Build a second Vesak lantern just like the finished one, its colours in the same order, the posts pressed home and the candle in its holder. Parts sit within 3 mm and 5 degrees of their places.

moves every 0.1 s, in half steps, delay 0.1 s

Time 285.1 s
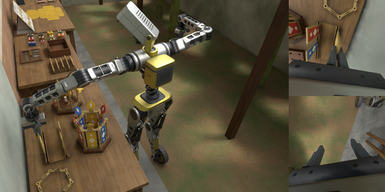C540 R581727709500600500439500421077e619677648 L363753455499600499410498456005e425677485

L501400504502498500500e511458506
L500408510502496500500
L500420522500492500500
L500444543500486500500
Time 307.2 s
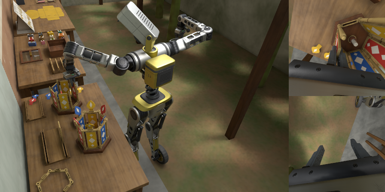C540 R581727709500600500439500421077e619677648 L373775595500600500427499432018e397671548

hold
L500498500
hold
hold
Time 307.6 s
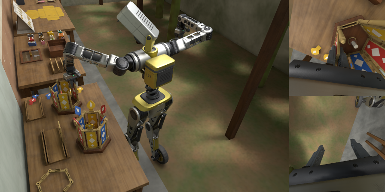C540 R581727709500600500439500421077e619677648 L373777594500600500427500431009e397672548

hold
hold
L500500500500500500491
hold
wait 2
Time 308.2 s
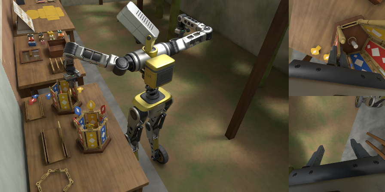C540 R581727709500600500439500421077e619677648 L373776594500600500427500431005e397672548

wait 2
L500498500
L500496500
L500496500502500500500e502492500
L502496498502502502500
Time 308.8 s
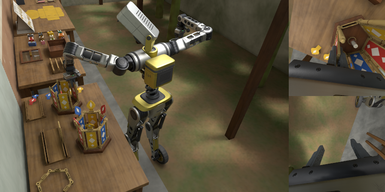C540 R581727709500600500439500421077e619677648 L373776594500600500427500431005e397672547

L504496497503502504500
L504498497505500503500
L504500497505500505500
L503500495505500503500
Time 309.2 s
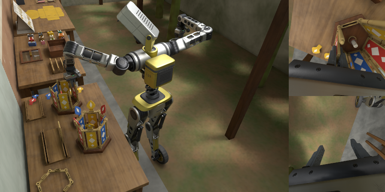C540 R581727709500600500439500421077e619677648 L373775594498600503427501432005e398670546

L501498496503500504500
L502500498
L502500500500500502500
hold
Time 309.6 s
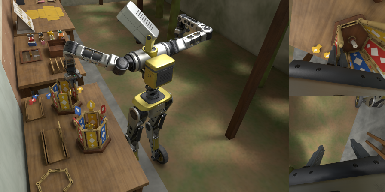C540 R581727709500600500439500421077e619677648 L374775593496600505427500432005e398669545

hold
hold
L500504500
L500508500
L500508500
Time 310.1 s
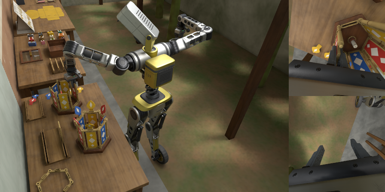C540 R581727709500600500439500421077e619677648 L374776593495600505427500432005e398669545

L500508500
hold
hold
hold
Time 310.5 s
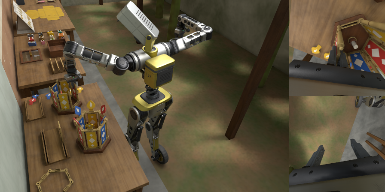C540 R581727709500600500439500421077e619677648 L374777593495600505427500432005e398670546

L500504500
L500508500
L498510500
L498512500
L500512500
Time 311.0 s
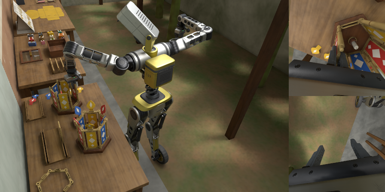C540 R581727709500600500439500421077e619677648 L374778593495600505427500432005e398670546

L502510500
hold
hold
hold
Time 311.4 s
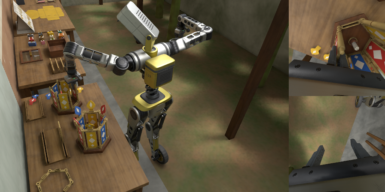C540 R581727709500600500439500421077e619677648 L374780593495600505427500432005e397671547

L500502498500500500515
L500502498500500500504
hold
hold
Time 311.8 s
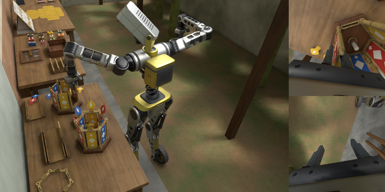C540 R581727709500600500439500421077e619677648 L374780593495600505427500432010e397671547

hold
hold
hold
hold
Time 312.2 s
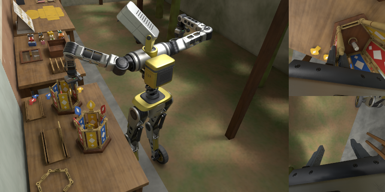C540 R581727709500600500439500421077e619677648 L374780593495600505427500432009e397671547

L500500500500500500509
L500498500
L500494502500500500512
L500482502
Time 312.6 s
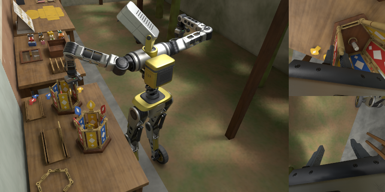C540 R581727709500600500439500421077e619677648 L374780593495600505427500432018e397671547

L500468500
L500450498
L500438500
L500430500
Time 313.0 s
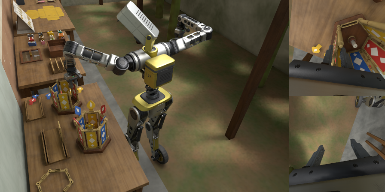C540 R581727709500600500439500421077e619677648 L374774593495600505427500432022e398668544

L500430498
L501438485
L502450469500502498500e516476456
L502468447500504498500
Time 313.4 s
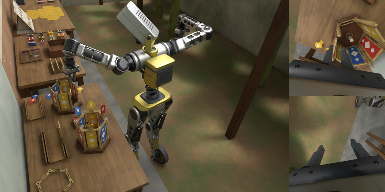C540 R581727709500600500439500421077e619677648 L374759592495600505427500432022e401661537

L502484428498506500500
L502496414498508500500
L502498408498508498500
L504500407496508499500e531504427
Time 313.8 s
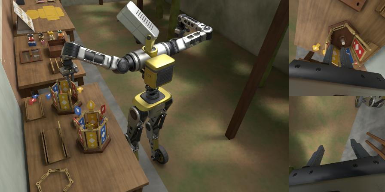C540 R581727709500600500439500421077e619677648 L374755578496600505424500435022e405660522

L504500407496508499500
L504500407496506501500e539482450
L504500405498506500500
L502498404498508498500
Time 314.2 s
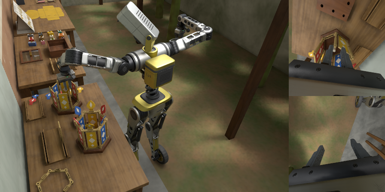C540 R581727709500600500439500421077e619677648 L376755558496600504420499440022e412660507

L502500406496508499504
L502500406496506501500
L504500407496506499497e537478479
L504500405498508498500
